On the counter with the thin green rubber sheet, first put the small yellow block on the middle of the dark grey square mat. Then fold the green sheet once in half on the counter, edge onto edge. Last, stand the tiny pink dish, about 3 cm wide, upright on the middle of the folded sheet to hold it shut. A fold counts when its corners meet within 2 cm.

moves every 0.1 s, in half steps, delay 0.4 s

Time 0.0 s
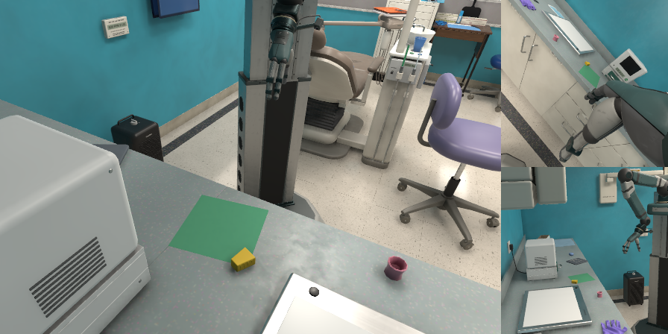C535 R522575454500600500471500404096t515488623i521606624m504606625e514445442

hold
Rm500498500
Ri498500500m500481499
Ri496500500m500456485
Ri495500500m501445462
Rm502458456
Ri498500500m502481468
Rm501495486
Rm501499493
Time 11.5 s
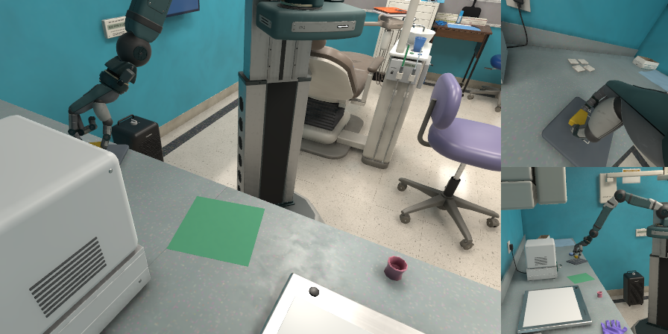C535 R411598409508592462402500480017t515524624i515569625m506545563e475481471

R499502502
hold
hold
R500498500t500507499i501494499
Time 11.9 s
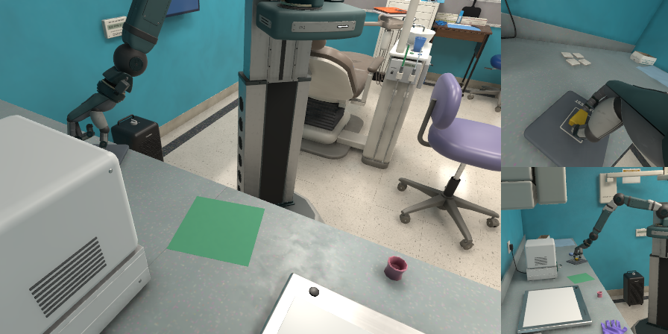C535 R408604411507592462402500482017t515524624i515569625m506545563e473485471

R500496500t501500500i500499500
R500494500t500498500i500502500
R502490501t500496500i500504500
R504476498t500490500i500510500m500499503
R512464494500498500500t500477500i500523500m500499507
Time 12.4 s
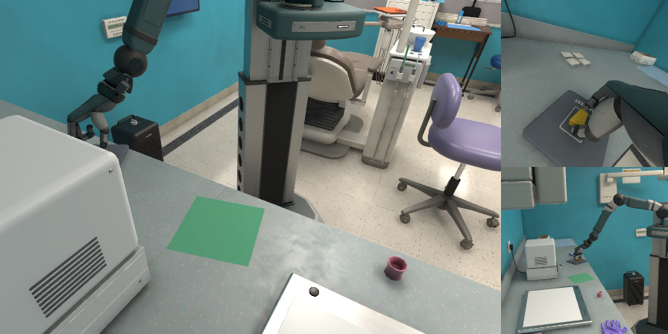C535 R408604411507592462402500482018t515524624i515570625m506545563e473485471

R539468485500494500500t500478500i500521500m500499508
R568478477500488500500t500485500m500500506
R590490469500484503500t500495500m500500505
R595498465504478505500t500499500
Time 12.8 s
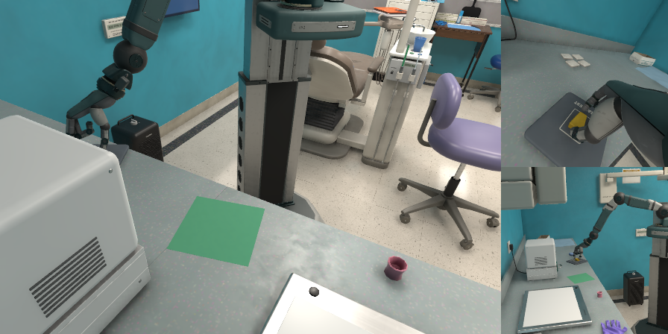C535 R409599410507592462402500481035t515513625i515582626m506544566e474482471

R595502465505474509500
R593502466506470512500m500500501
R591500467506468515500
R591502467506466515500
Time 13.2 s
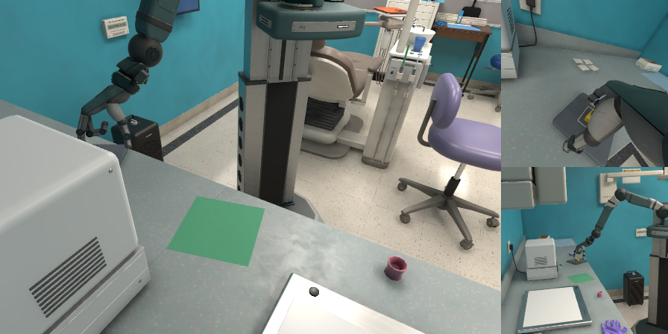C535 R425597405509593464404498471056t515498625i515595625m506543573e481475468

R590502466505468516500
R590502466505468516500
R589502468505468516500
R590502469505468516500
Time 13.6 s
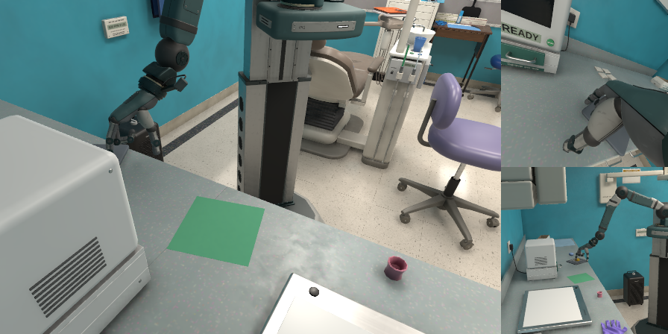C535 R443597399507595470414491450055t515499625i515595625m506543574e488472462

R590502469503468515500
R589502468503468515500
R587502469502468517500
R587502469502468517500
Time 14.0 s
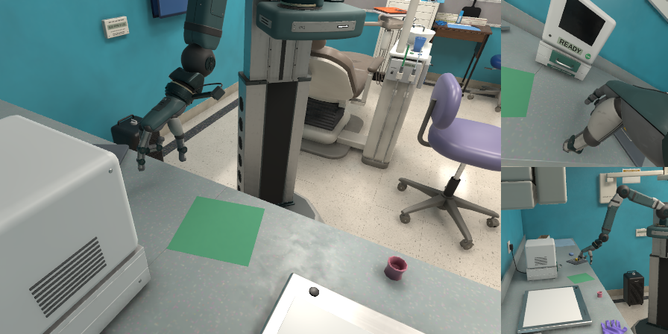C535 R460597393502597474429483431055t515499625i515595625m506543574e496471457

R589504470502468517500
R587508469502468517500
R582520473500474513500
R572534475499480507500
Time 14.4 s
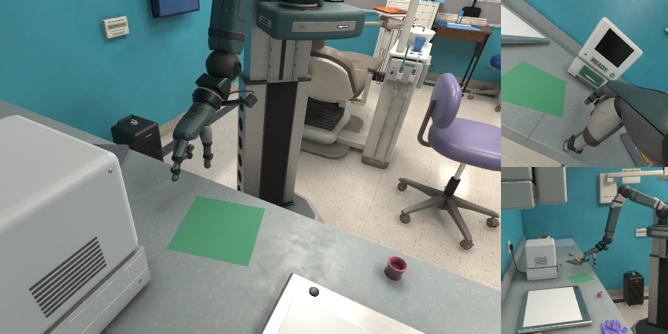C535 R478598387496597476449477417055t515499625i515595625m506543574e505471452

R548546484
R523552493500496500500
R506546499
R500534500
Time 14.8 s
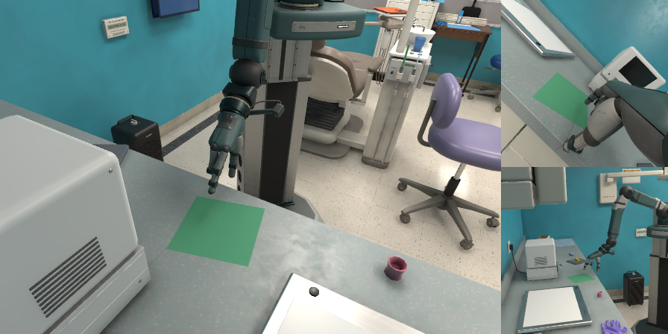C535 R493602381491597476468474409055t515499625i515595625m506543574e512474447

R500518500
R502508501
Ri501497501
Ri501496501
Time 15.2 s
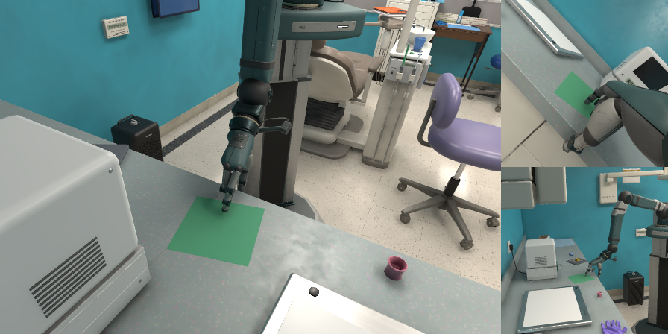C535 R496611380492597475470474408056t515499625i515596625m506543574e513483444

R502502501t500498500i501498501
R502490501
R500476500t500498500i501497501
R500466497i500499501
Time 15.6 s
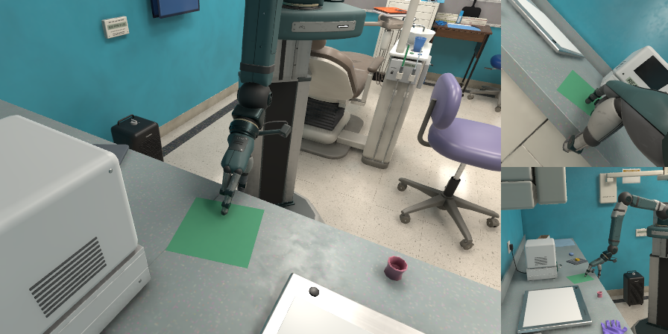C535 R496611380492596474470473408057t515499625i514598625m506543574e513483443

R500470497i500501500
R500498497
R498528499
R500538500
R500528500
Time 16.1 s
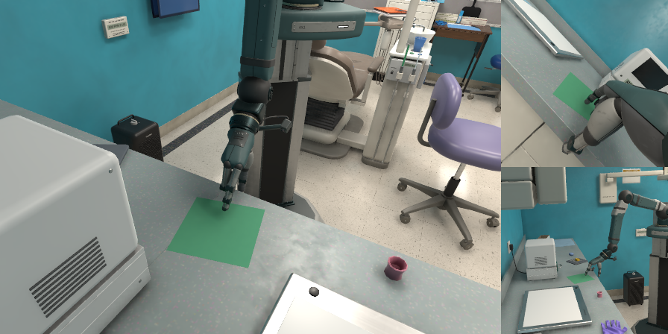C535 R496606380492597475470474408058t515496625i515596626m506543574e514478445

R502514501
hold
Ri500497501
Ri500496501
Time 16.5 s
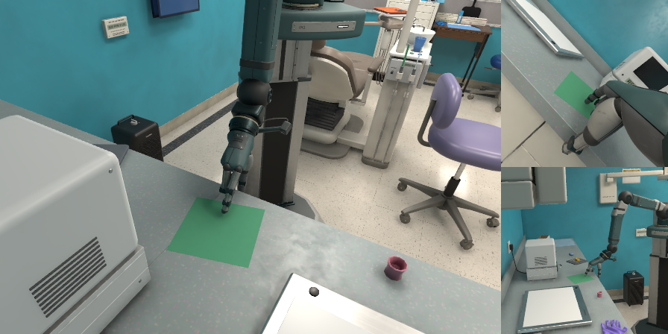C535 R496611379492597475470474408059t515496625i515598625m506543574e513483443

Ri500495501
R501504508i500494501
R504504518i501493501
R509504530
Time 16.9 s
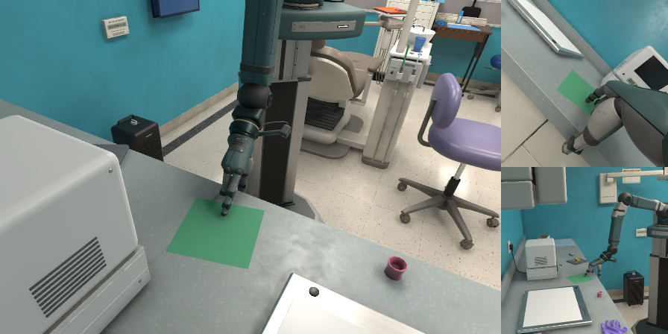C535 R496611380492596474470473408061t515496625i515601625m506543574e513483443

R512504540i501494501
R514504547i501494501
R513504548
R513504548
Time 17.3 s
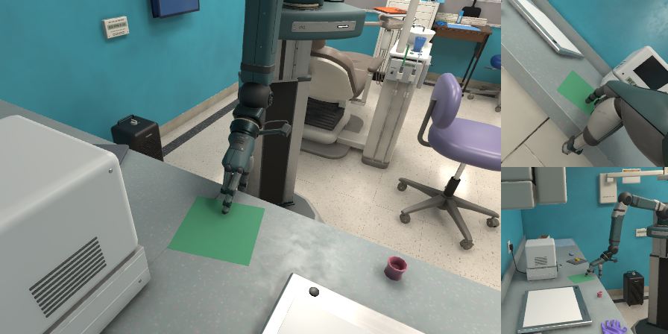C535 R497611383492596474470473408060t515496625i515599625m506543574e513483444

R513504545i500495502
R512504537
R508504526
R503506515i500493501
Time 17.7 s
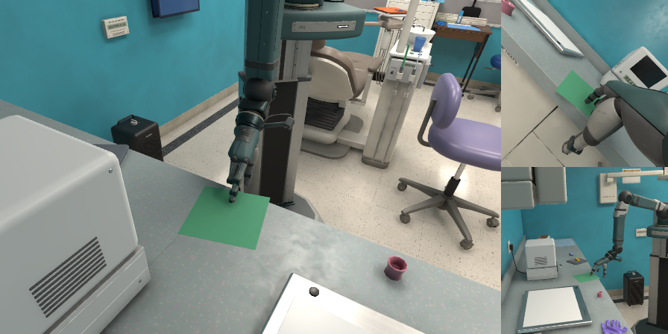C535 R500611392491596474470473408059t515496625i516597625m506543574e513481444

hold
hold
hold
R500498500496500502500t500504500i500497501
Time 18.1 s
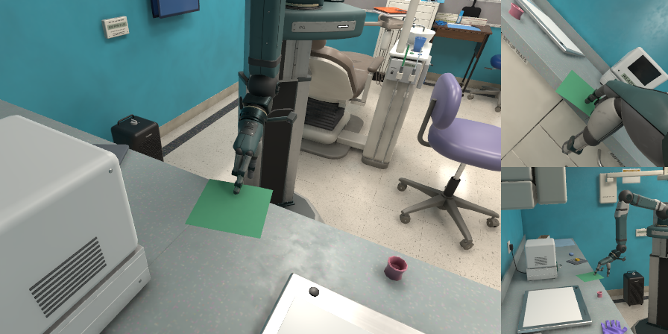C535 R501611397491596474470473409059t515496625i515598626m506543574e513480445

R500492497488500503500i500499500
R498494493484500505500t500504500i500502500
R496500492481500505500t500504500
R496504492481500505500t500504500
R496504492481500505500t500504500i500501500
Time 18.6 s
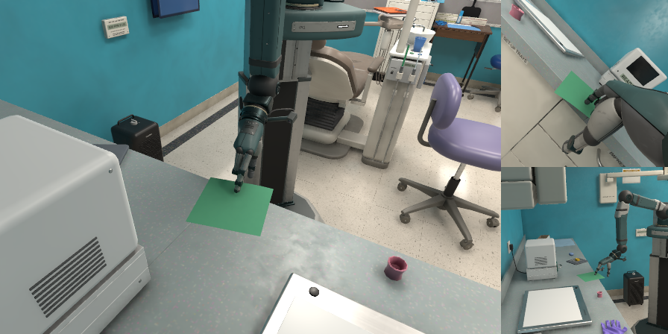C535 R501610397490595470471469410055t515499625i515595626m506543574e513481444

R496504492481500505500t500504500
R498506493479500507500t500504500i500501500
R498506493479500507500i500501500
R496504495482500506500t500503500
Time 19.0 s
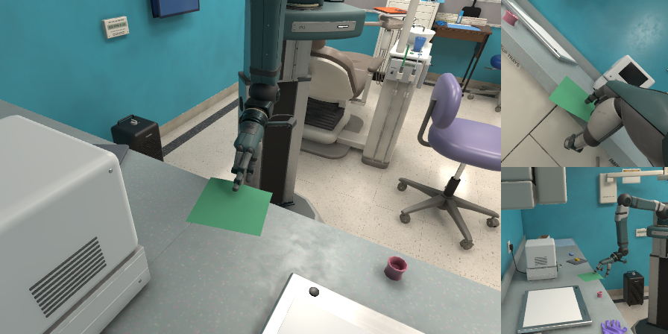C535 R500610395486590458472456415052t515504625i515598626m506543574e512487442

R498502496482500506500t500503500i500501500
R498502496479500507500t500503500i500502500
R498502496479500507500t500503500
R498502496481500505500t500503500
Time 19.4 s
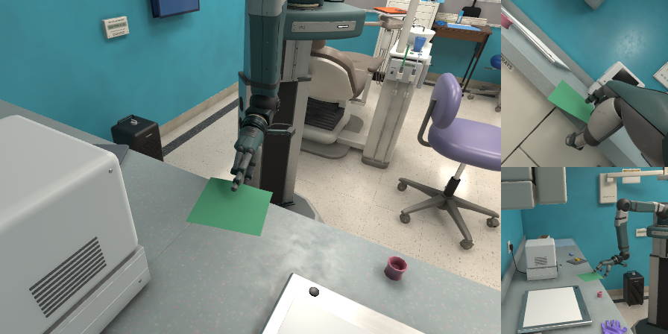C535 R500611393482583446474444422049t515507625i515600626m506543574e512495441

R498502499481500505500t500503500
R498500499482500506500t500503500
R498498499489500504500
R498496499t500502500
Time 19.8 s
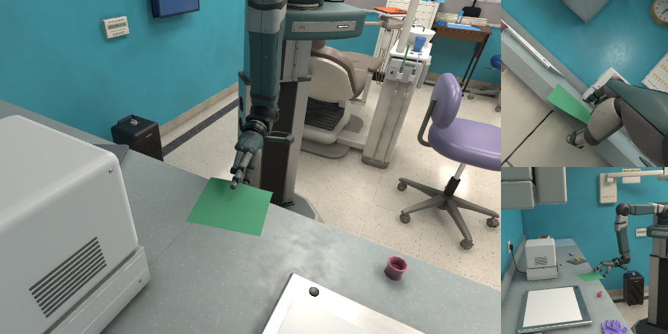C535 R499611392479574436477432430046t515511625i515601625m506543574e511503440

R499496502t500502500
R499494502
R500494500t500500499i500495501
R500494500t500504499i500491502m500500498
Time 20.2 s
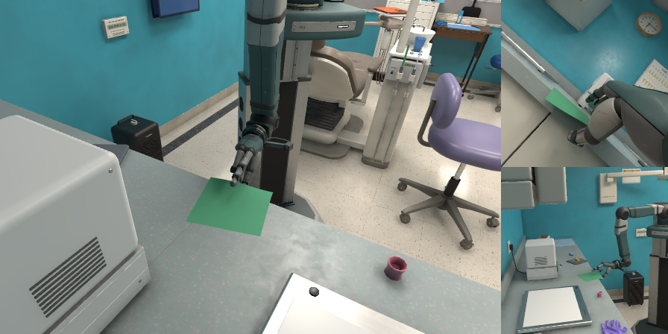C535 R499610391477567430479426436044t515513625i515601625m506543574e511508440

R500496500t500502500i500494500m500500501
R500494500m500500501
R500492500t500502500i500500499
R500490500t500501500i500497500
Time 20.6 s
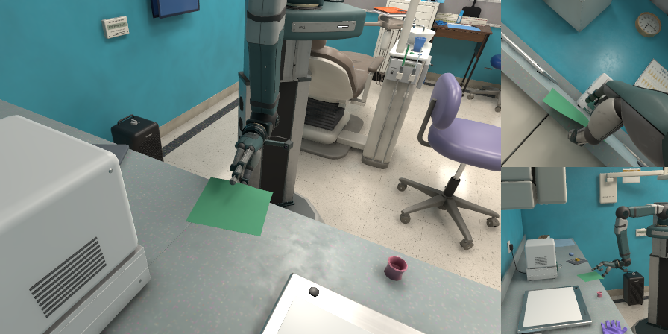C535 R499609391477567430479426436040t515515624i515597626m506543574e511506440

R500490500t500501500i500495500
R500492500t500501500
R500492500i500496500
R498494499t500502500i500495500
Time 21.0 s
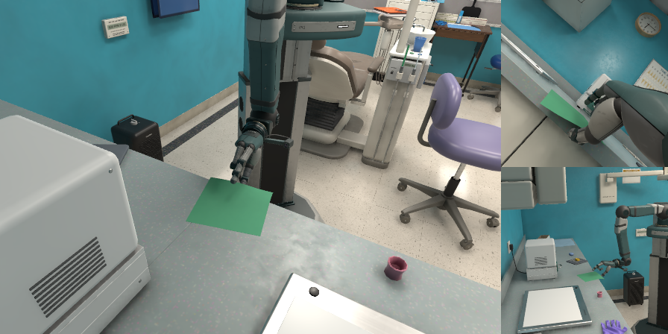C535 R499608391477567430479426436036t515517624i515593625m506543574e511505440

R498490496511500496500t500497500i500495500
R496486492523500493500t500496500i500495500
R496482492530500491500i500495500
R496484492530500491500i500495500
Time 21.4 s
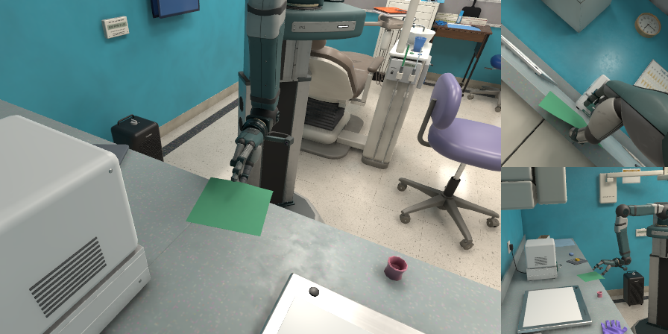C535 R499606391477567430479426436032t515518624i515587625m506543574e511503440

R497484490530500491500i500495500
R497484490531500489500i500495500
R497482490531500489500i500495500
R497484490529500489500i500495500
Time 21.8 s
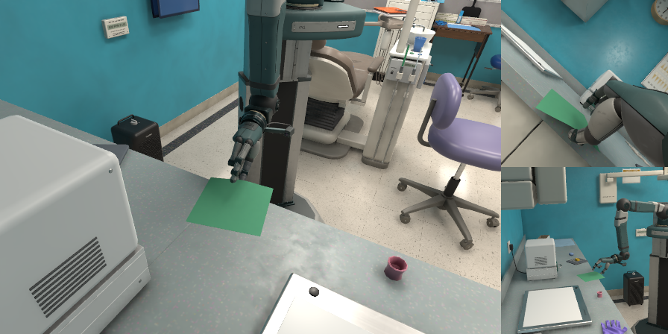C535 R498604390481580443475440424032t515515624i515581625m506543574e512490442

R498490496518500494500i500495500
Ri500495500
R500500500i500495500
Ri500494500
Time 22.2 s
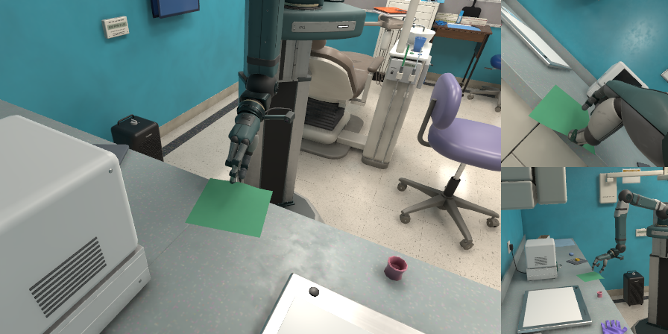C535 R498601389487591462471460413029t515515624i515575625m506543574e513477446

Ri500494500
Ri500494500
Ri500494500
Ri500494500
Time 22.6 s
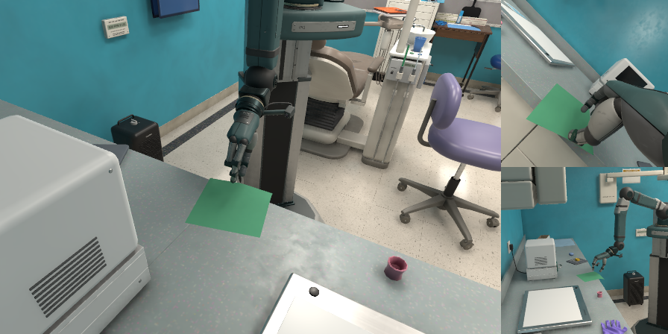C535 R498600389488593464470463412026t515515624i515569626m506543574e513475447

Ri501494500
Ri501494500
Ri501494500
Ri500494500
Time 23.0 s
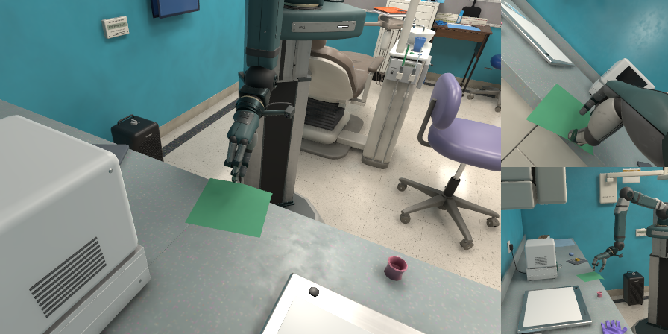C535 R498600388488593464470462412023t515515624i515562626m506543574e513475447

Rt500503500i500495499
Rt500508500i501495498m500500499
Rt500507500i500497499m500501500
Rt500507500m499500500
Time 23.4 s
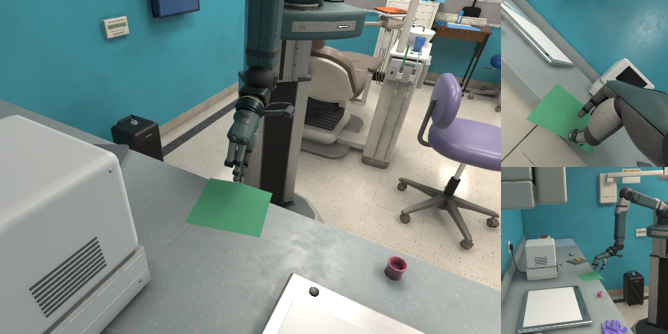C535 R498600388488593464470462412019t515515624i516555626m506543574e513475447

Rt500506500i500500501m500500501
Rt500506500
Rt500506500
Rt500506500
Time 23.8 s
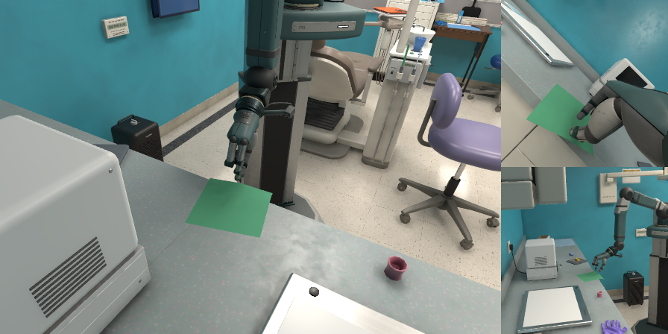C535 R498600388488593464470462412010t515522624i517551625m506544574e513475447

Rt500506500
Rt500506500m500500499
Rt500506500
R504502508495500504500t499493500i498516500
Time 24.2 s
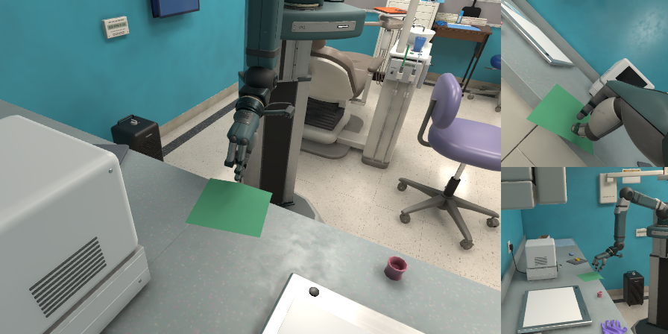C535 R498600388488593464470462412003t515529624i517551625m506544575e513475447

R508506522484500505500i498518500
R511512531475500509500t500492500
R508516532470500509500
R506522528469500511500
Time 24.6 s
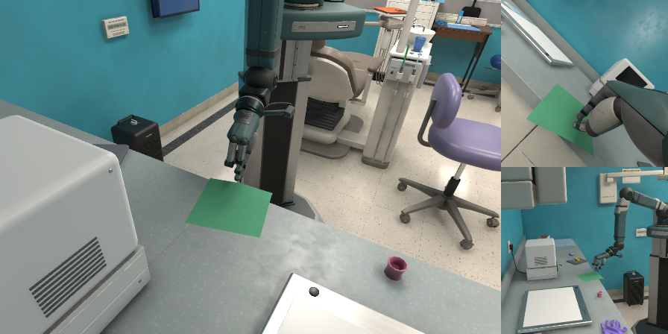C535 R498600389488592463471461413000t515534624i517553626m506544574e513476446

R507526523466500511500
R505530516466500511500
R504532511470500509500
R500530500475500509500
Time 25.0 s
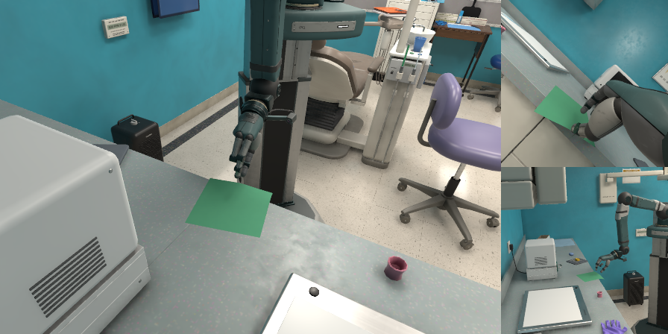C535 R500603394482583446474443422015t515526624i515568625m506544574e512487442

R499522489482500506500
R496514479490500503500
R494506472
R494502475
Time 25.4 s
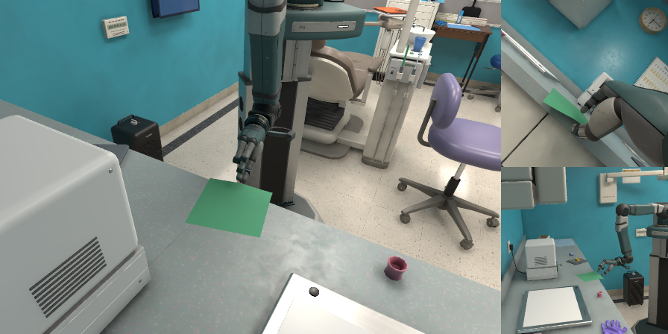C535 R500608396477568431479427435015t515526624i515568625m506544574e511506440

R495500486500500500500
hold
R500500500
hold
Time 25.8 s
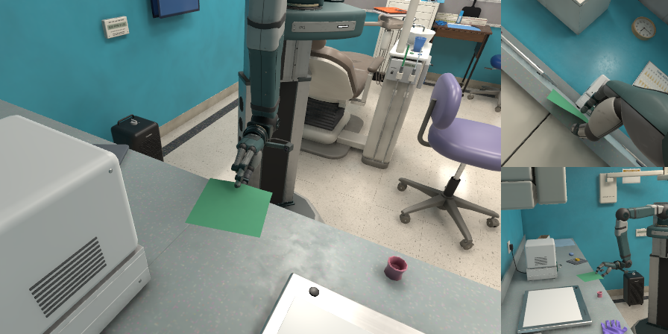C535 R499610391476565428480424439015t515526624i515568625m506544574e511510440

R500498500t500506500i500495500
R500496500
R500492500i500495500
R500492500t500504500i501495500
R500492500t500504500i501495500
R500492500t500504500i501495500
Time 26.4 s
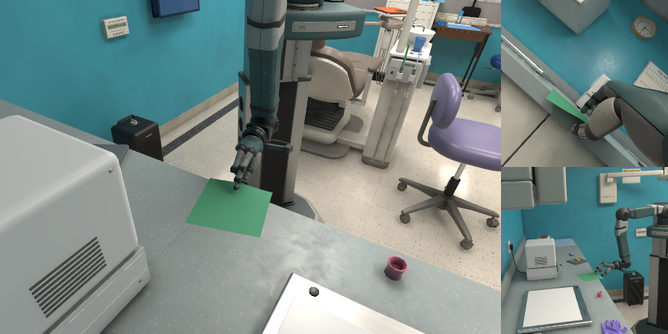C535 R499610390476565428480424439012t515528624i515566626m506544574e511509440

R500490500t500505500i500495500
R500490500t500505500i500495500
R500492500t499505500i500495500
R500494500t500505500i501494500
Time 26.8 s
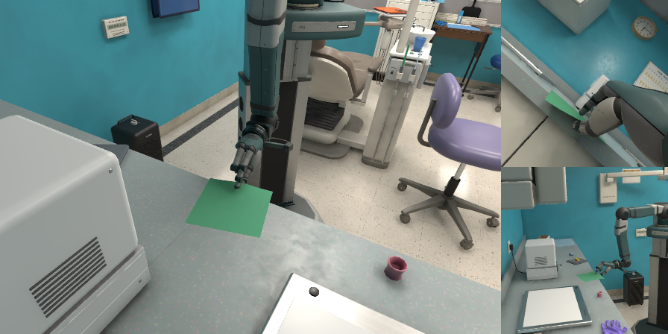C535 R499608390476565428480424439003t515533624i516560626m506543574e511508440

R500494500t500505500i501494499
Rt500506500i501493499
Rt500507499i501493498
Rt501506498i501494498
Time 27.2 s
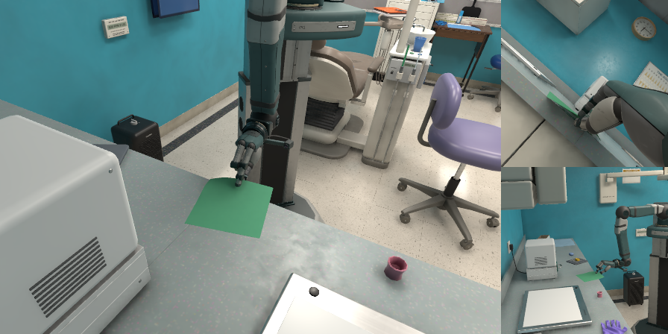C535 R499607390476565428480424439000t515539625i516555626m506543574e511506440

Rt501512496i502488496m500500498
Rt502517494i503484494m500500497
Rt502519493i503484494m500500497
Rt501519493m500500497
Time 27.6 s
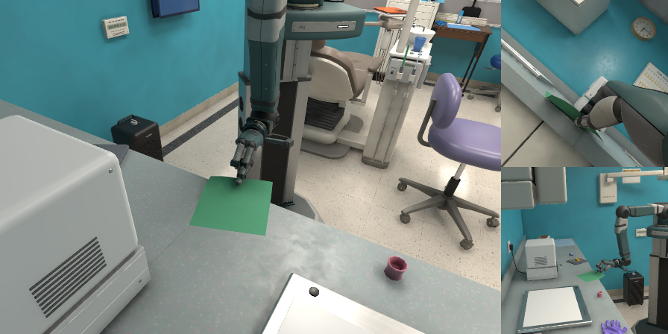C535 R499606390476565428480424439000t515539626i516554626m506543574e511505440

Rm500500497
Ri499483493m500500497
Rm500500497
Rm500500497
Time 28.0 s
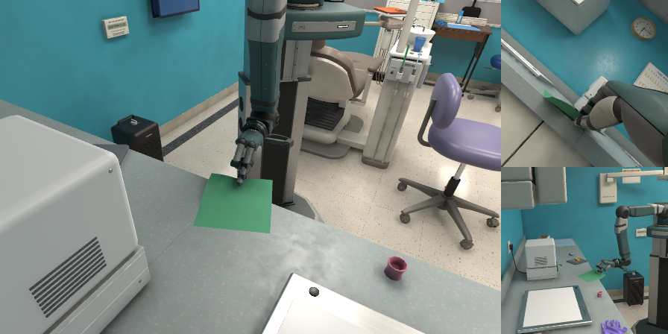C535 R499606390476565428480424439000t517539626i519553626m506544571e511506440

Rm500500497
Rm500500497
hold
R501498498503500500500m500501498
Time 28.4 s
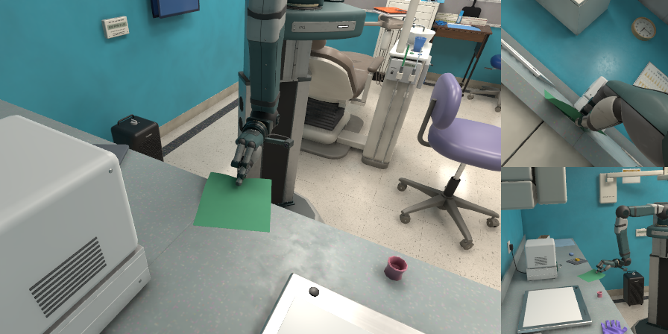C535 R499606390476565428480424439000t513540625i516554626m506544567e511506440

R499490494515500497500
R497480490529500495500m500501499
R499476489536498493500
R499478489540498491500
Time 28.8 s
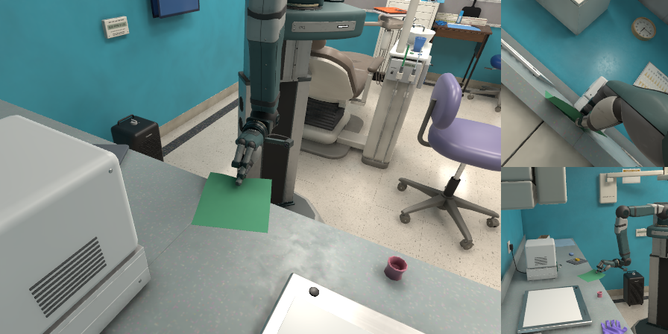C535 R499606390476565428480424439000t513540625i516554626m506544564e511505440

R497480488539498489500
R497478488539500489500
R497480488539500489500
R497480488538500487500
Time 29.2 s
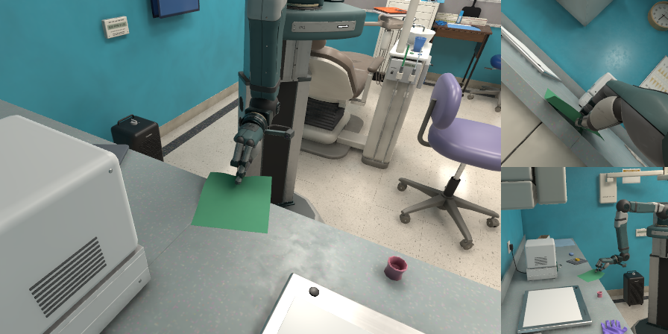C535 R499603389479579442477438425000t513540625i516554626m506545563e512488442

R495480486538500487500
R497480485538502487500
R495484486539502485500
R497486485539502485500
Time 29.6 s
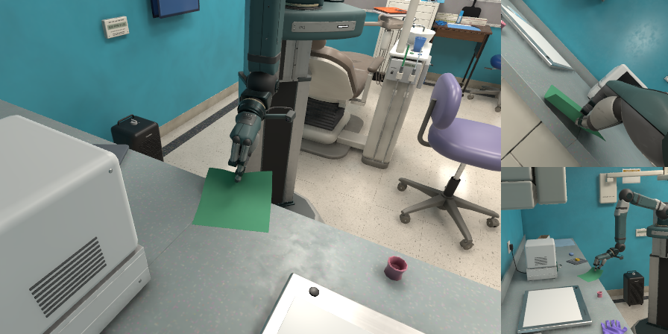C535 R498600387486593465474463411000t513540625i516554626m506545563e514473447

R495488484538502487500
R497492485538502487500
R495494486538502487500
R495496486538504487500
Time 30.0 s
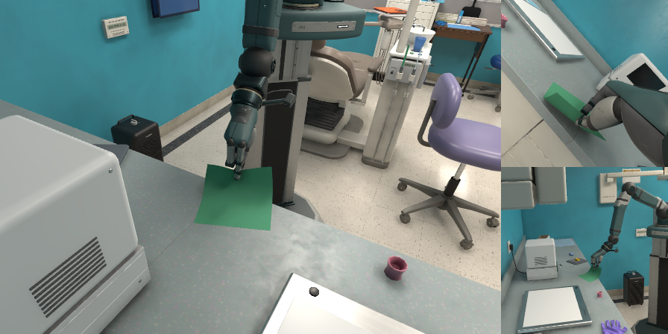C535 R498596385496600491470490405000t513541625i516554626m506545563e515465451

R495496486538504487500
R495498486538506487500
R495498484538506487500
R495500484538508487500
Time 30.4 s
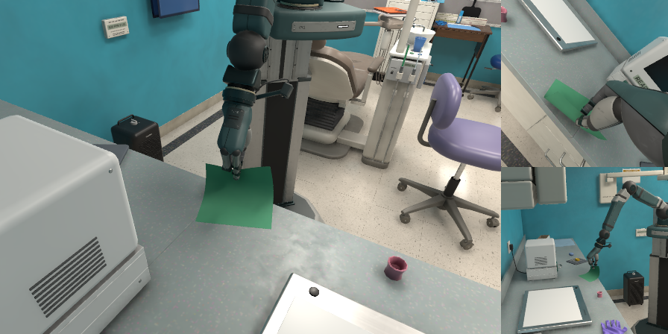C535 R497595383506598518470519407000t513541625i516554626m506545563e515467450

R495502486538508487500
R495504486537508488500
R495504486537510488500
R497504488534510489500
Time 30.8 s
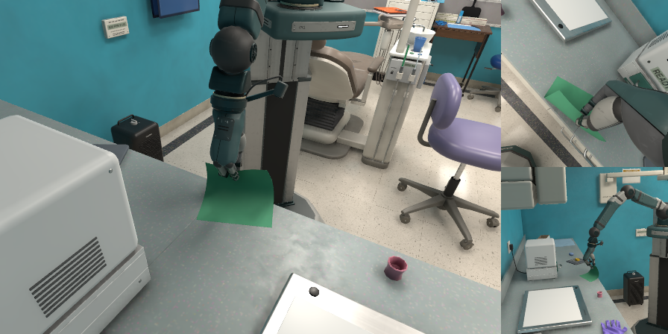C535 R497594381517589543469546417000t513541625i516555626m506545563e514477446

R498502493522506494500
hold
hold
hold
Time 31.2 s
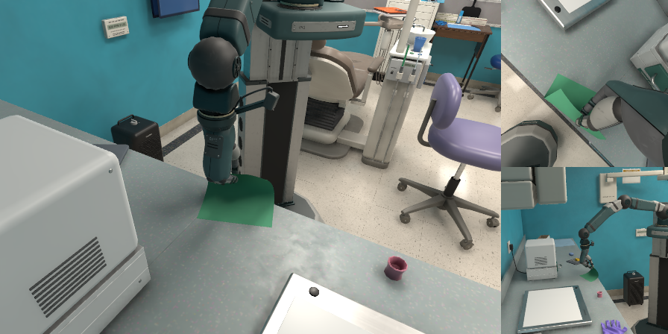C535 R496594379527573563469568434000t513541625i516555627m506545563e512497440

hold
hold
hold
hold
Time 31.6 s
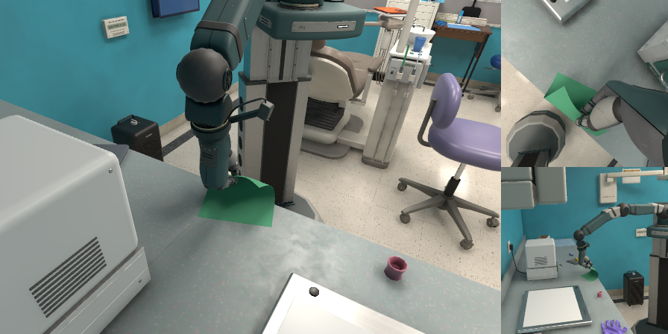C535 R496594378530568567470573439000t513541625i516555627m506545563e511501440

hold
R497502485504498498500
R497502478508498496500
R499504479504496498500
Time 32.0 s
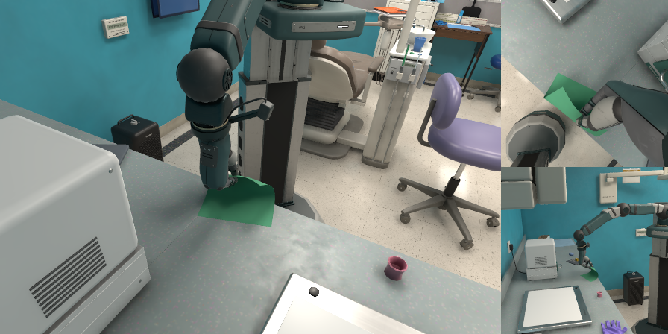C535 R496594378530568567470573439000t513541625i516555627m506545563e511501440

R498500480494494501500
R498500480489492501500
R499504479488492503500
R497510478488492503500
